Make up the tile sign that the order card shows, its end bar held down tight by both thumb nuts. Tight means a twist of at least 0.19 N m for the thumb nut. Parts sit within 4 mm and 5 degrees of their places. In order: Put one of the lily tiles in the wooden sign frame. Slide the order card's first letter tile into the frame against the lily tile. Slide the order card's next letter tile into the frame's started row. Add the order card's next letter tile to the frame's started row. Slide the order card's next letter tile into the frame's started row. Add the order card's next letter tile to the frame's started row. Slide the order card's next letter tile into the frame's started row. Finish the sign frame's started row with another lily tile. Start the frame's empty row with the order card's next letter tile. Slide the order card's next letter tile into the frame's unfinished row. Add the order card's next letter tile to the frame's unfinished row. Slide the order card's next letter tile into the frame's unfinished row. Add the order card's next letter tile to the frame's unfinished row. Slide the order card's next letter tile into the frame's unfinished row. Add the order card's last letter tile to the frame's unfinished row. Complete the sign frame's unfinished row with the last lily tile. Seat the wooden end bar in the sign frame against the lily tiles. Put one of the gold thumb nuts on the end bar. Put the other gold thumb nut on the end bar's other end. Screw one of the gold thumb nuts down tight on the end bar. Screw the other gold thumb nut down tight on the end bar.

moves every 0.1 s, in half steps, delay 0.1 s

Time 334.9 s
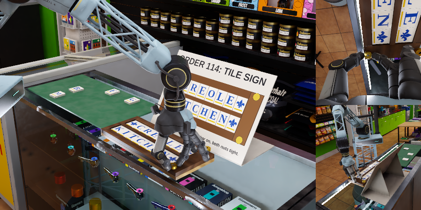C523 R514656515501600501587498549019t500477676i530603674m500519678r470599675e416524517

R500500502498600500500
R500498502498598500500
R500498502498598500500
R500500500500600500500
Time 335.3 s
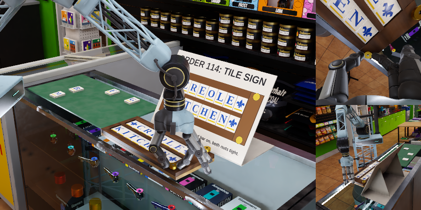C523 R514656515502600500598498481019t500477676i530603674m500519678r470599675e418520526

R500500500500602500500e514492542
R500498502498604500500
R502498502498604500500
R502498502498604500500
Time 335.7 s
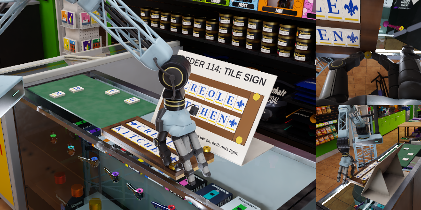C523 R514656515501600499561499421019t500477676i530603674m500519678r470599675e421519535

R502500500500604500500
R502498500498604500500e514500540
R502498500498596500500t500507498i500504497m500491497
R502498500498562500500t500502499i500502499m500497499
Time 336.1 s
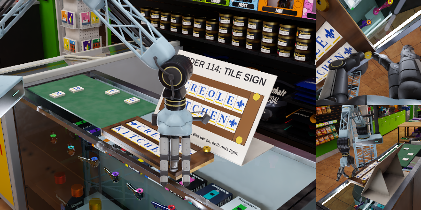C523 R514656515500600498493498400019t500477676i530603674m500519678r470599675e425518544

R502496500500518500500t500499500i500501500m500500499
R500496500500462500500m500500499
R498494498500420500500t500498500m500500499
R498496500500400500500t500498500i500499500m500501500
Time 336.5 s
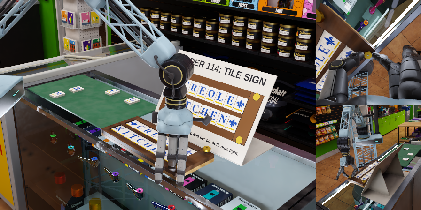C523 R514655515500600498492498400021t500476675i530603674m500520678r470599675e425518546

R500498500500396500500t500497500i500506496m500504500r500507496
R500500500502396500500i500514490r500514491
R500500500502396500500i500515490r500519487
R500500500502396500500i500514490e483506448
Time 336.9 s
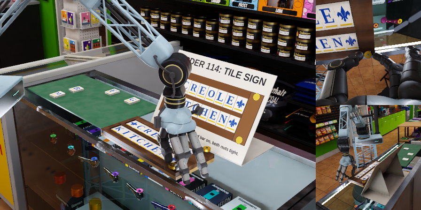C523 R514655515501600499560498420027t500473676i530611668m500524678r470608669e422518539

R500500502500398500500i500510492r500512491
R500500500500400500500i500506495r500507494
R500500500500400500500i500504496r500505496
R500500500502400500500e483516448
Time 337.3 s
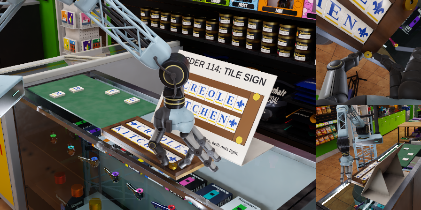C523 R514655515502600499598498480028t500473676i530623659m500524678r470623659e419519529

R500500500502400500500r500504497
R500500500502402500500r500502498
R500500502500402500500
R500500502500400500500
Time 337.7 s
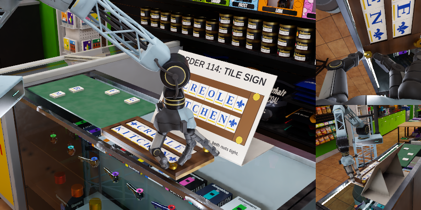C523 R514655515502600501588498548028t500473676i530624657m500524678r470625657e416522520

R500502500500400500500e489526453
R500500498502400500500
R500500500502402500500
R500500502500402500500
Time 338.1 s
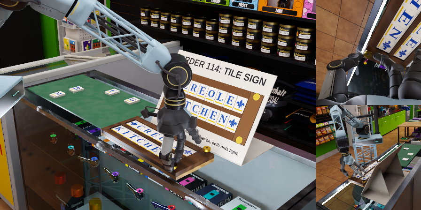C523 R514655515501600502535498594028t500473676i530624657m500524678r470625657e413527511

R500500502500400500500
R500500500500400500500e492530459
R498500498500402500500
R498504500500402500500
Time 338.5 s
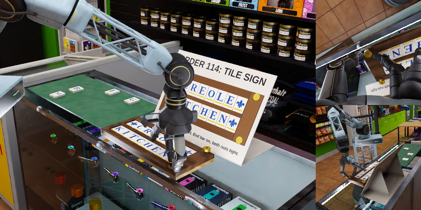C523 R514654515500600502467498594028t500473676i530624657m500524678r470625657e411532503

R500506502500404502500
R500508502500416502500e499534472
R500506500500450500500
Rt500502500m500499500
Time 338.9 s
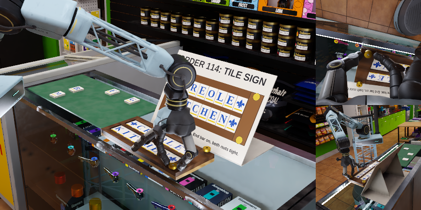C523 R514656515498600501418498557028t500473676i530624657m500524678r470625657e411538497

R500500502500498500500t500504500m500496500
hold
Rt500504500m500496500
R500500500t500504500m500496500
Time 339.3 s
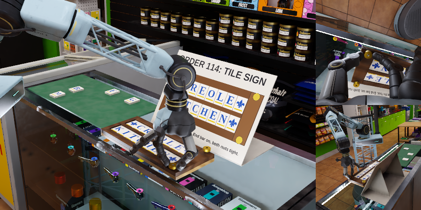C523 R514656515498600501416498554022t500476675i530624657m500521678r470625657e410539495

Rt500501500m500501500
Rt500502499i500499501m500497499r500499501
Rt500505498i500494505m500491497r500494505
Rt500507497i500493506m500487495r500493506
Ri500492506r500492506
Rt500508498i500492506m500488496r500492506
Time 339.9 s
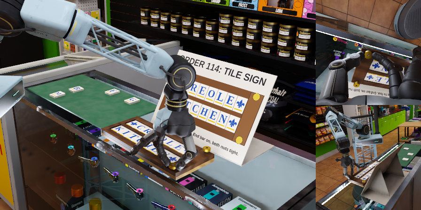C523 R514656515498600501416498554018t500478675i530620661m500519677r470620661e411539495

Ri500492506r500492506
Ri500492505r500492505
Ri500492505r500492505
Ri500492505r500492505
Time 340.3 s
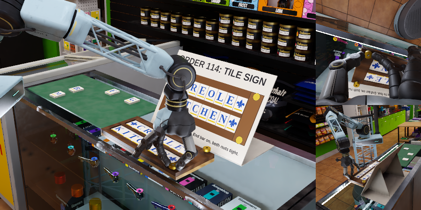C523 R514656515498600501416498554018t500478675i530611668m500519677r470611668e411539495

R500500500500502500500i500492505r500492505
R500500500500528500500i500492504r500492505
R500500500500564500500i500493504r500494503
R500500500500590500500
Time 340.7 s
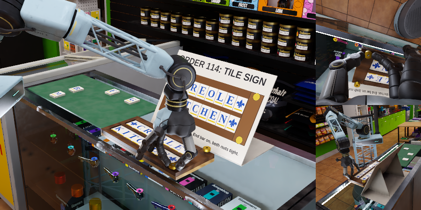C523 R514656515498600501420498559018t500478675i530601674m500519677r470601674e411539496

R500500500500598500500i500496502
R500500500500598500500i500498501r500498501e505472531
R500500500498598500500
R496502500500598500500
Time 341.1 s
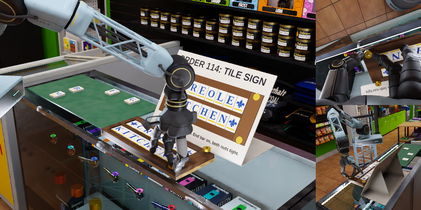C523 R514656515500600502472498596018t500478676i530595676m500519677r470597675e412533503

R494500501500586500500t500505498i500499500m500493498r500499500
R496500502500550500500t500501500m500498500r500501500
R500498500500506500500t500499500i500501500m500501500
R500496500500454500500i500501500e494514477
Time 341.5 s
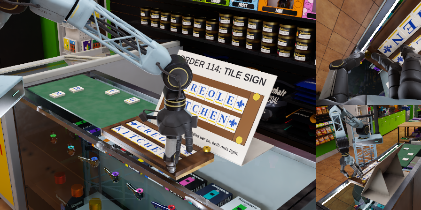C523 R514656515501600502527498596019t500477676i530595676m500519678r470596676e413528509

R500494500500418500500t500499500m500501500
R498496500500402500500m500501500
R500498500500402500500t500497500m500503500
R500502500500404500500i500510494m500504500r500510494e494534461
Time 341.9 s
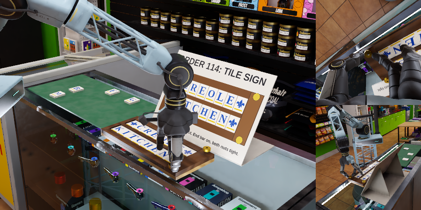C523 R514655515500600502481498598021t500476676i530596676m500520678r470597676e412531504

R500504500500404500500i500514492r500512493
R500508500500406500500i500517490r500518488
R500506500500434500500i500516489r500515490
R500504500500470500500t500502500i500516488r500516488
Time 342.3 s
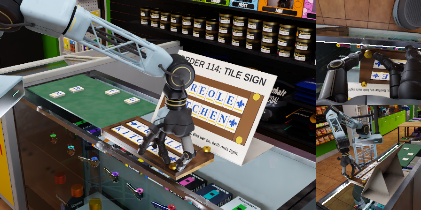C523 R514655515499600501424499565027t500473676i530609669m500524678r470609669e410538497

Rt500505500m500496501
Rt500506500
Rt500506500m500495500
Rt500502499m500498499
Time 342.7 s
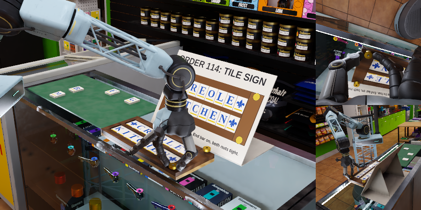C523 R514656515499600501416499554023t500476676i530624657m500522679r470624658e410539495

Rt500505498i500499501m500493497r500499501
Rt500508497i500495504m500488496r500495504
Rt500510496i500491508m500486495r500491508
hold
Ri500492506r500492506
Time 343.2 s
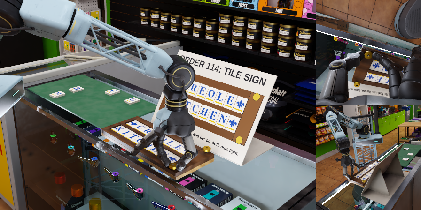C523 R514656515499600501416499555021t500476676i530619662m500521678r470618663e410539496

Ri500492506r500492506
Ri500492506r500492505
Ri500492505r500493505
Ri500496502r500495503
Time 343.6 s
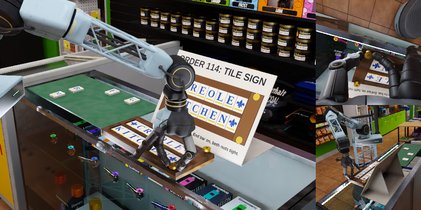C523 R514656515499600501416499555021t500476676i530608670m500521678r470608670e410539496

Rt500514495i500500499m500481493
R502500500t500521491i500498501m500471487r500500499
R502500500500504502500t500522491i500494503m500470486r500498501
R502500502500514502500i500492504r500496502
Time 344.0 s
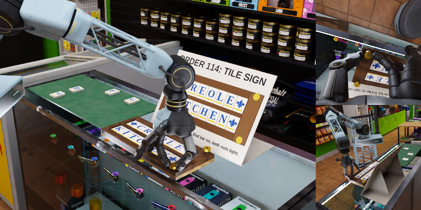C523 R514656515499600501417499555020t500477676i530606671m500520678r470605671e410539496

R500500502500524502500i500494503r500494503
R500500500502530500500i500494503
R500500500502532500500i500495502r500496502
R500500498500532500500m500472487r500496502e502498504
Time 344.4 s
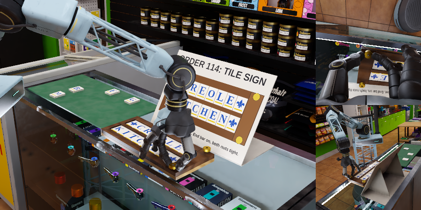C523 R514656515499600501427499569018t500478676i530597675m500519677r470600674e411537497

R500500500500532502500t500519492m500473488r500496502
R500500500500532502500t500514494i500499501m500479491r500496501
R500500500500534500500t500515494m500476490
R500500500500534500500t500517493m500473488
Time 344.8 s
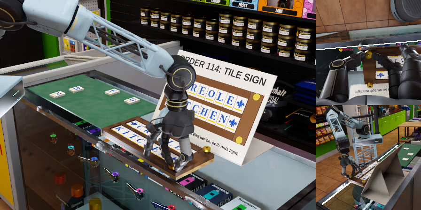C523 R514656515499600501444498583017t500479675i530595676m500519677r470595676e411536499

R500500500500532500500t500518493m500471487
R500502500500532500500i500500499
R500502500500532500500
R500502500500534500500
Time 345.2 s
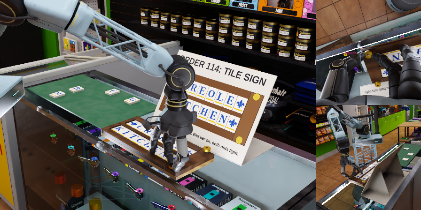C523 R514656515499600501465499593016t500479675i530593677m500519677r470594676e412534501

R500502500500534500500
R500502502500534500500
R500502500500528500500
R500502500500518500500
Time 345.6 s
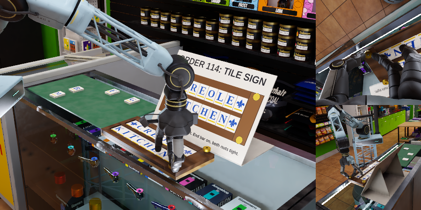C523 R514656515500600501486498599016t500479675i530594676m500519677r470594676e412532504

R500504500
hold
R498506500t500515494i500501500m500477490r500501500
R500500500t500511496i500504499m500483493r500504499
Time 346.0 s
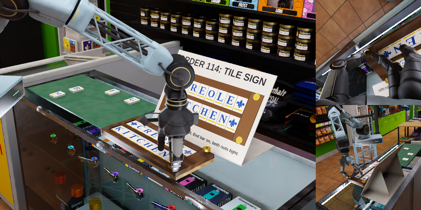C523 R514655515500600501491499600015t500480675i530594676m500518677r470594676e413531505

Rt500507498i500507497m500488496r500507497
Rt500503499i500509495m500495499r500509495
Ri500511494m500499500r500511494
Ri500510494m500498499r500510494
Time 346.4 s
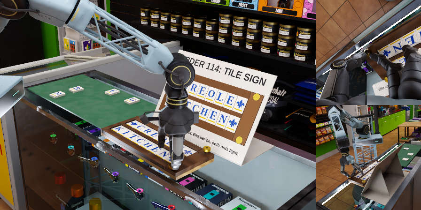C523 R515654515500600502492498600008t500482674i530604671m500514676r470604671e413531505

Rt500499500i500508495m500499500r500508495
Rt500496501i500510493m500504501r500510493
Rt500492501i500512492m500509502r500512491
Rt500491502i500511492m500511503r500511491
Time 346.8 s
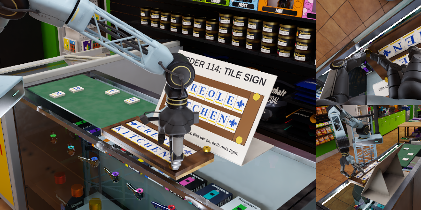C523 R515655515500600502492498600010t500481674i530614665m500515676r470614665e413531505

Rt500491502i500508494m500511503r500508493
Rt500495501
Rt500498500m500502500
hold
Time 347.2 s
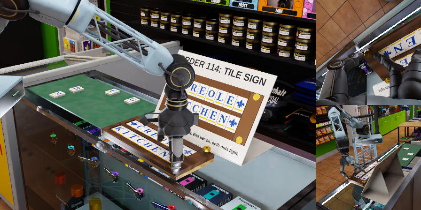C523 R514655515500600502492498600030t500472676i530624658m500526679r470624657e413531505

R500498500500478500500t500501500m500499500
R498494500502446500500m500499500
R496494500502422500500
R498496500500414500500
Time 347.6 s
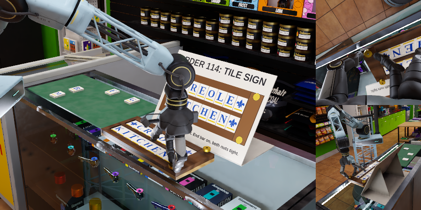C523 R514655515499600502468498595029t500473676i530625657m500525678r470624657e412532503

R500502502500414500500e495528469
R500506502500414500500
R500508498500436500500
R500506500500468500500m500499500
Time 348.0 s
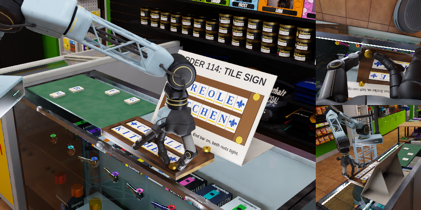C523 R514655515499600501420498560029t500473676i530625657m500525678r470624657e411537497

Rt500504500m500496500
Rt500505500m500494500
Rt500505500
Rt500505500m500499500
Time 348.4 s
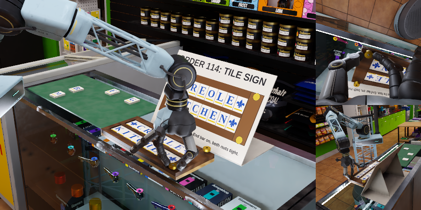C523 R514656515498600501416498554022t500476676i530625657m500522679r470624657e411539496

Rt500502500
Rt500503499i500499501m500493498r500500501
Rt500505498i500495504m500487496r500498503
Rt500508497i500493506m500484494r500493506
Ri500493506r500493506
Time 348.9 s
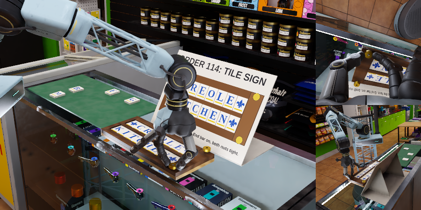C523 R514656515498600501416498554019t500478676i530623658m500521679r470625657e411539496

Rt500509497i500492506m500485495r500492506
Ri500492506m500485495r500492506
Ri500492506r500492506
Rt500508497i500492505r500492505
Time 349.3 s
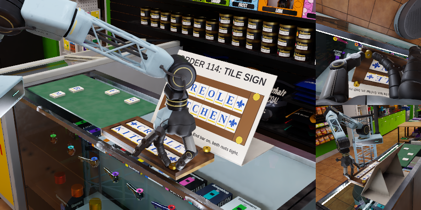C523 R514656515498600501416498554018t500479676i530614666m500520678r470615665e411539496

Rt500511496m500481493r500492505
R500502498t500517493i500497502m500471487r500492505
R500504498500504500500t500519492i500495503m500469485r500492505
R500504498500514500500m500468485r500493504
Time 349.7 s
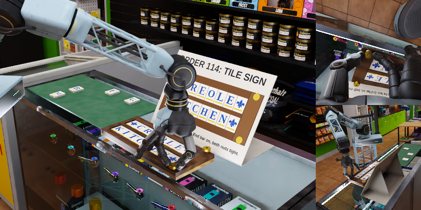C523 R514656515498600501416498554017t500479676i530606671m500520678r470605671e411539496

R500504500500526500500i500497502r500496502
R500502500500532500500i500498501r500498501
R498502498500534500500r500498501
R498504498500534500500
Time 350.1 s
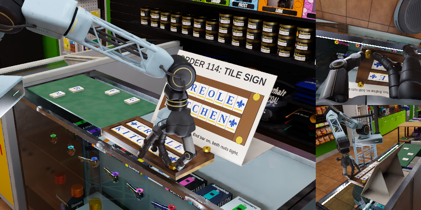C523 R514656515499600501424498565017t500480675i530602673m500520678r470599675e411538498

R496504496500534502500e502496504
R496504496500534502500t500519492i500498500m500471487r500499500
R496504496500534502500
R494506495500534500500i500497501r500498500
